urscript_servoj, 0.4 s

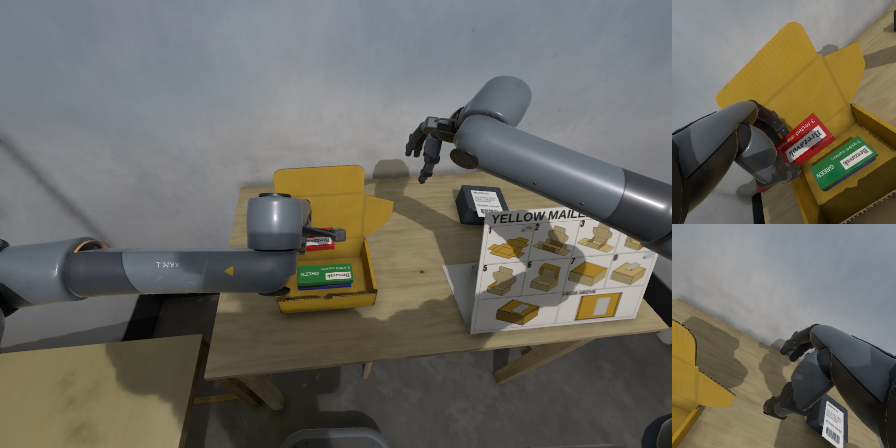R joints 49 70 -47 113 56 -61 58, 639 -203 289, 5 17 -98, 100 3 5, 73, tips 17 2 123, 28 91 124, 6 92 125, -17 91 121. L joints 56 56 -75 133 25 -85 91, 501 60 204, 8 2 -100, -100 0 -8, 43, tips 17 -17 124, 26 -76 125, 6 -76 125, -15 -75 121. Torso joints 698. Base. Head -2 49. Camera 128 -2 670, 66 -2 -75, -3 -100 0
servoj([0.8626, 1.2300, -0.8184, 1.9752, 0.9813, -1.0634, 1.0152]) # right
rq_move(62) # right
set_thumb([0.017, 0.002, 0.123]) # right
set_index([0.028, 0.091, 0.124]) # right
set_middle([0.006, 0.092, 0.125]) # right
set_ring([-0.017, 0.091, 0.121]) # right
servoj([0.9817, 0.9861, -1.3077, 2.3128, 0.4379, -1.4776, 1.5912]) # left
rq_move(141) # left
set_thumb([0.017, -0.017, 0.124]) # left
set_index([0.026, -0.076, 0.125]) # left
set_middle([0.006, -0.076, 0.125]) # left
set_ring([-0.015, -0.075, 0.121]) # left
set_torso([0.698])
set_base([0.000, 0.000, 0.0000])
set_head([-0.0283, 0.8508])

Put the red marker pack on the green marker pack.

servoj([0.8900, 1.1029, -0.8550, 1.8489, 0.9953, -1.0246, 0.9924]) # right
servoj([0.9289, 0.7646, -1.4688, 2.0907, 0.2429, -1.4678, 1.7234]) # left
rq_move(181) # left
set_thumb([0.022, -0.056, 0.111]) # left
set_index([0.025, -0.055, 0.120]) # left
set_middle([0.006, -0.063, 0.121]) # left
set_ring([-0.016, -0.071, 0.120]) # left
set_base([0.000, 0.000, -0.0001])
set_head([-0.0262, 0.8507])
